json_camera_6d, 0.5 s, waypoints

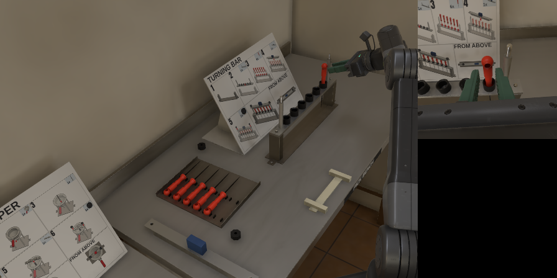R 445 -254 1555, -68 5 73, 60 -54 59, 25. Base. Camera 962, -9 -80 -59
{"arm": {"position": [0.445, -0.254, 1.555], "rotation": [-0.426, -0.840, -0.337, 0.596, -0.541, 0.593], "gripper": 0.025}, "base": [0.000, 0.000, 0.000]}

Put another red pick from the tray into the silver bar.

{"arm": {"position": [0.400, -0.299, 1.473], "rotation": [-0.678, -0.659, -0.326, 0.433, -0.716, 0.547], "gripper": 0.025}, "base": [0.000, 0.000, 0.000]}
